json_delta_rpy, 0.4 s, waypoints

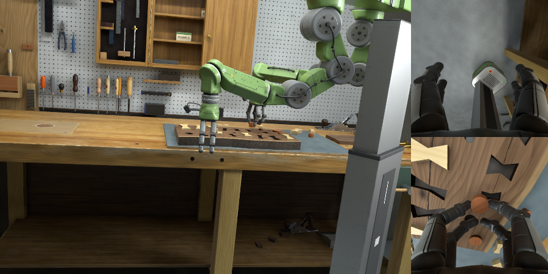R 535 -147 969, -1 0 -100, 93 -37 -1, 27, tips 18 -21 147, 18 22 147, -18 9 143, -18 -10 143. L 311 478 983, 0 0 -100, 65 -76 0, 126, tips 18 74 147, 18 -74 147, -18 -74 147, -18 74 147. Base. Camera -587 1522 1315, 64 -74 -22, -74 -67 8

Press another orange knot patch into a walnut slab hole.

{"right": {"position": {"x": -0.8, "y": -0.2, "z": 0.6}, "grip": 0.09, "thumb": {"thumb_x": 0.0, "thumb_y": 8.4, "thumb_z": -2.5}, "index": {"index_x": 0.0, "index_y": -12.4, "index_z": -3.5}, "middle": {"middle_x": 0.0, "middle_y": 0.2, "middle_z": -0.3}, "ring": {"ring_x": 0.0, "ring_y": -0.6, "ring_z": 0.4}}, "left": {"position": {"x": -1.0, "y": -0.3, "z": 0.1}, "rotation": {"roll": -0.2, "pitch": 0.0, "yaw": 0.0}}, "base": {"forward": -39.6, "left": -48.2, "turn_left": 0.0}}
